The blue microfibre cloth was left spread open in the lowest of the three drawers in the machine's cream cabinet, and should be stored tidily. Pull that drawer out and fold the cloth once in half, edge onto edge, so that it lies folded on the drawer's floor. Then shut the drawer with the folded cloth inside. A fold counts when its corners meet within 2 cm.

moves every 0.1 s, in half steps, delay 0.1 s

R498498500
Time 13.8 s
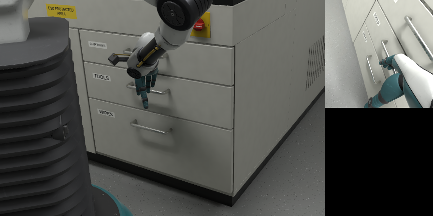C524 R476633572500600500481500598096t515488623i521606624m504606625r487607622l472604602e508542486

hold
Ri501500500r500489501l500498501
Ri502500500m501500500r500458494l502476507
Ri502500500m502500500r502437467l506446496
Rm502500500r503450448l507440468
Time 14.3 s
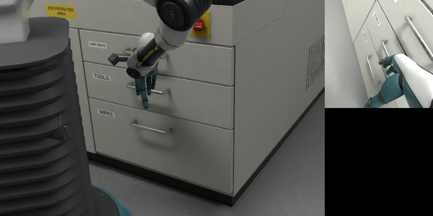C524 R476634572500600500481500598096t515488623i523605624m505606625r488561613l474575609e508542486

Rl505463455
Rl501490465
Rl500500486
Rr500501495l500501494
hold
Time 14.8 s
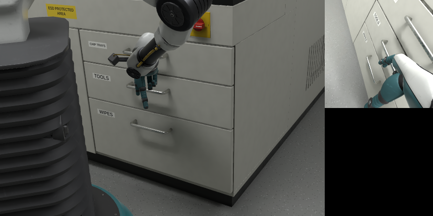C524 R476634572500600500481500598096t515488623i523606624m506606625r490539569l478538562e508542486

R496500497499500504500
R489506494501498510500
R481512491502496516500
R475516493505496523500
R470514496510498528500
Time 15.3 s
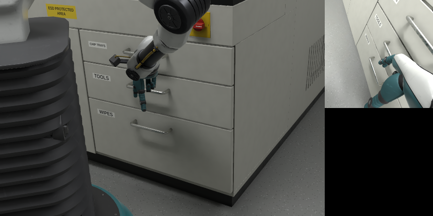C524 R473636570490600501479497598096t515488623i523606624m506606625r490540566l479539560e506545484

R468512498516502532500
R467510504524506535500
R474506511530512534500
R484500516536518531500
R496496518539524525500
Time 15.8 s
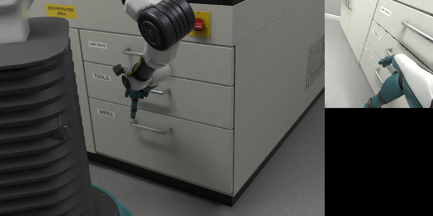C524 R466638573465591522490473596096t515488623i523606624m506606625r490540566l479539560e495553477

R506496517538530519500
R516496514537534513500
R523498509531536506500
R524502503524534503500
R522504501518530500500
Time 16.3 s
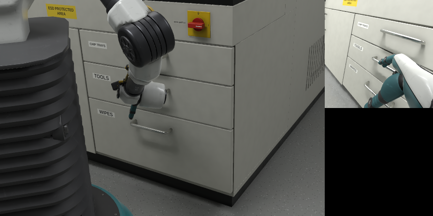C524 R470638577467576555518447583096t515488623i523606624m506606625r490540566l479539560e485559474

R518504498512524500500
R510502497506514499500
R504498499502506500500
hold
hold
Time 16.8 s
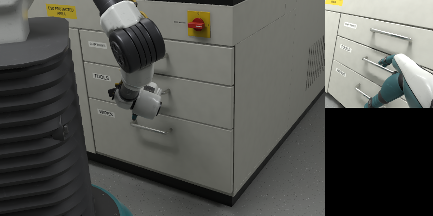C524 R472639577473573563527443577096t515488623i523606624m506606625r490540566l479539560e482561473

hold
hold
R498496500
R498494500
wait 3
R498498498
R498508498e502508502
R499524496498500500500e502520502
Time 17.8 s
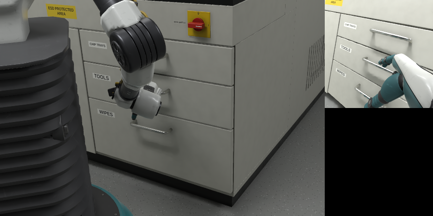C524 R472639577473573563527443578096t515488623i523606624m506606625r490540566l479539560e482561473

R501544496e501534506
R500554498e497546510
R500558498e497550510
R498554498500500498500e501548510
R498548498e507542509
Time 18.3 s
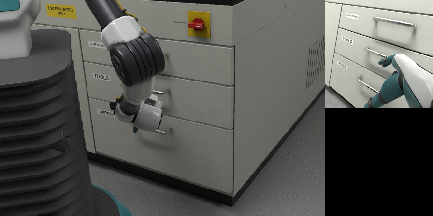C524 R472652576474574562526444578096t515488623i523606624m506606625r490540566l479539560e481571474

R498546500e509540509
R500546502500500500500e511542512
R500544502e508542513
R500538502e509538511
R497528504502500500500e513532512
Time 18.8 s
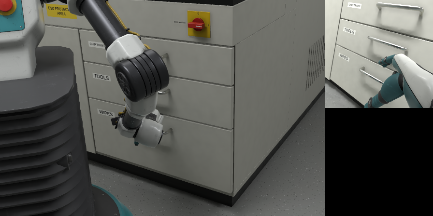C524 R473664576474574562526444578096t515488623i523606624m506606625r490540566l479539560e483581477

R497514506504500501500e520520513
hold
hold
R500494500
hold
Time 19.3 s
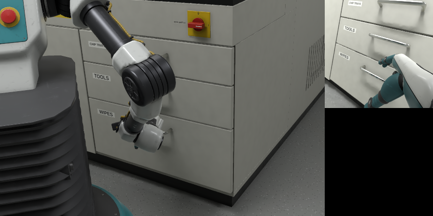C524 R472665577474573563526443577096t515488623i523606624m506606625r490540566l479539560e486583478

hold
R502500502t500504501i500494501m500495500
R505500507t500512501i500485501m500488500
R508500513i500486501m500488500
R510500515t500513500i501489500m500488500
R512500516t500512500i501489500m500488500
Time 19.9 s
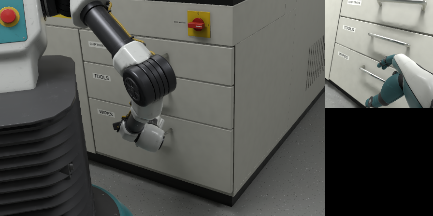C524 R473666579474573563527443578078t515499624i523591626m506594625r490540566l479539560e488584480

R514502518t500513500i500489500m500488500
R514502518t500513500i500489500m500488500
R513502520t500511500i500488500m500488500
R514502518t500510500i500494500m500488500
R513502520t500508500i500494500m500495500
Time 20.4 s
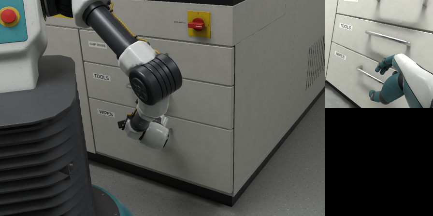C524 R477667584474573563527443578041t515518624i524573626m506575625r490540566l479539560e491585485

R512502518t500502500m500496500
R512504518t500503500
R512506518t500505499i499496499m500495499r500500499l500500499
R512508518t500502500i500500499m500499500r500501500l501500500
R512510516i500501500r500501500
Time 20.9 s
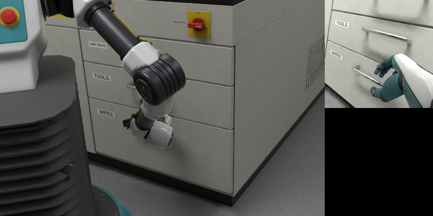C524 R480669588473573563527443578027t515526624i523567625m506568625r490540566l478539559e492588488

R510512513r500500501
R508514513
R508516513
R509516511r500500499
R509516511
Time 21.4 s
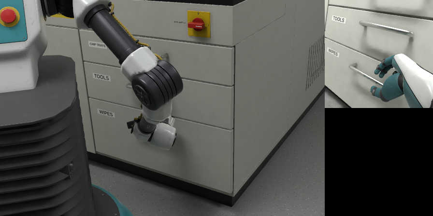C524 R482673592474573563526443578029t515525624i524569625m506568625r490540567l479539560e489593491

R507514509
R505512509
R503510504
R503506504
hold
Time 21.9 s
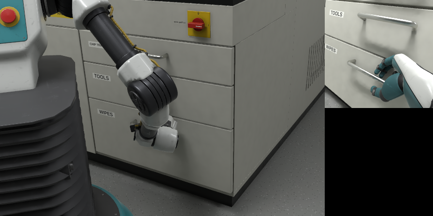C524 R484677594474573563526443578029t515525624i524569625m506568625r490540566l479539560e487596493

hold
hold
Rt500505500i500495500m500495500
hold
Rt500505500i500499500m500495500
Rt500504500m500495500
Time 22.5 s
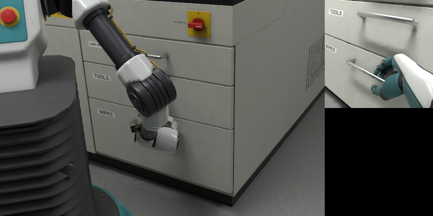C524 R484677594474573563527443577021t515530624i524568626m506564625r490540566l479539560e487597493

Rt500504500m500495500
Rt500504500m500499500
Rt500504500
Rt500504500
Rt500504500
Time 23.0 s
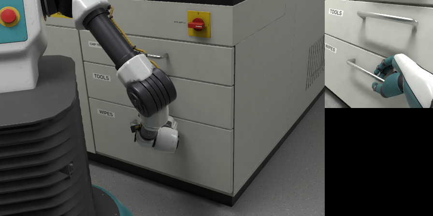C524 R484677594474573563527443578015t515536624i524568626m506562626r490540566l479539560e487597493

Rt500504500
Rt500504500
Rt500504500
Ri500498500m500498499
Rt500505498i499495499m500495498l500500499
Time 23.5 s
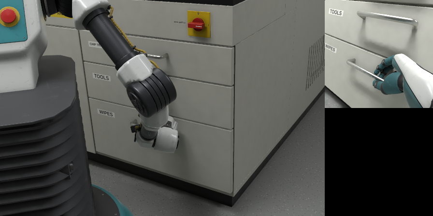C524 R484677594474573563527443578008t516542624i524568626m506561626r490540566l479539559e487597493

Rt501513494i499491497m500491496r500500497l500500497
Rt502517492i499489497m500489495
R497496496t502519491i499488497m499489495r500500497l500500497
R492496487t502521490i498487497m499488495r500500497l501500498
R483496474t502523489i498486496m499487494l501501498
R475496460i498485495r500500497l500501498
R466494449t503522489l500500498
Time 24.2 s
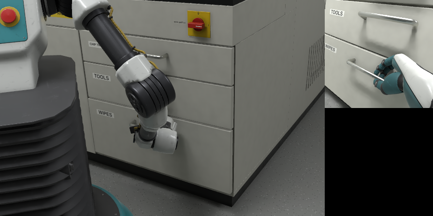C524 R483677592474573563527443577005t516544623i524567625m505560625r491540561l479540555e485596490

R462494440r500500497l500500498
R456494434
R451494427
R448496422t502522489r499501499l500501499
R452496425
